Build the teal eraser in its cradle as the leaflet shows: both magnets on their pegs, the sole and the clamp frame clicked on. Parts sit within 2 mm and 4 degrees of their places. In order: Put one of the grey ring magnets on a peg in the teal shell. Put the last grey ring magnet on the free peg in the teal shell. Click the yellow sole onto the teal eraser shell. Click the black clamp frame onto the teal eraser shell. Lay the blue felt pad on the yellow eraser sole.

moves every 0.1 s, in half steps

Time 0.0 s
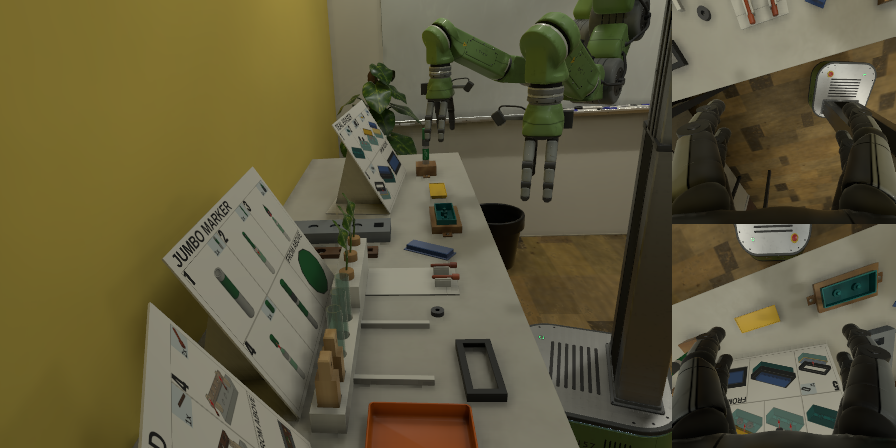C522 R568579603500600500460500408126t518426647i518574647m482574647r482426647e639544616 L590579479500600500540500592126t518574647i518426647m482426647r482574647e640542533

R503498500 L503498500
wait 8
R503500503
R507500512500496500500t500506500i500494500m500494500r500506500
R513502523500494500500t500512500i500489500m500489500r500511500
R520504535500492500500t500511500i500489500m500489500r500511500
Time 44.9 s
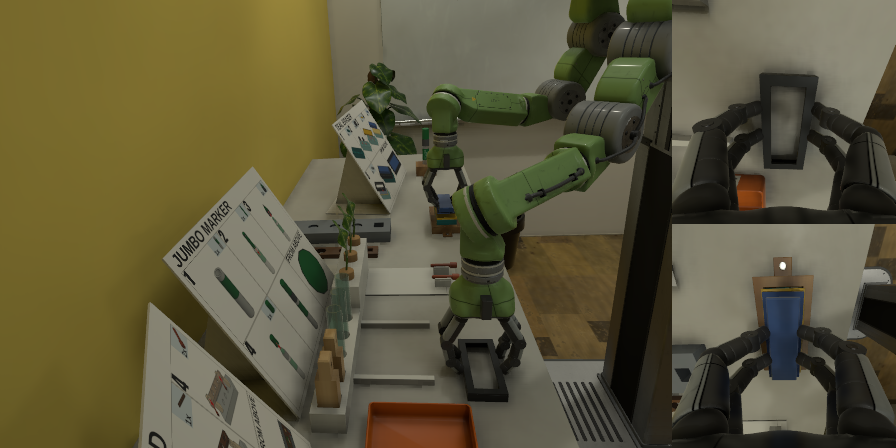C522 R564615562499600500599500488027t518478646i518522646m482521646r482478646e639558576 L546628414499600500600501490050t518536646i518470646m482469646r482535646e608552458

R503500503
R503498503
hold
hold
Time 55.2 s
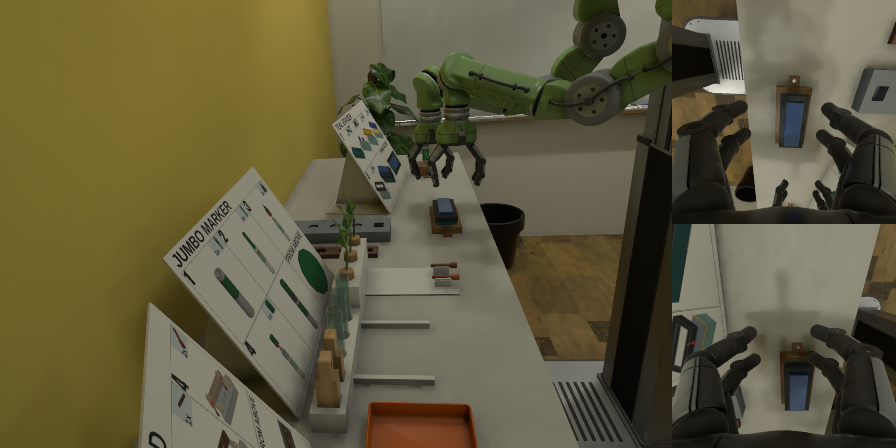C522 R561607598500600500599500489059t518462646i518538647m482538647r482462646e635556581 L567597546500600500400500510082t518549646i518451647m482451647r482549647e623544494

done
